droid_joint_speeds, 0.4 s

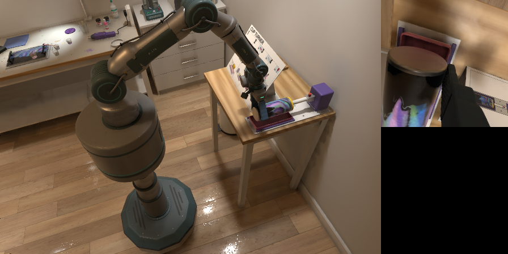R joints 5 57 89 -1 29 -1, 652 -50 923, 7 -1 -100, 5 100 -1, 88. Torso joints 353. Base. Camera 124 -820 1843, 15 64 -75, 94 -34 -10

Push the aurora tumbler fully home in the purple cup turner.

[0.02, 0.00, 0.00, 0.00, 0.00, -0.02, 0.02, 0.000, 0.000, 0.000, 0.000]
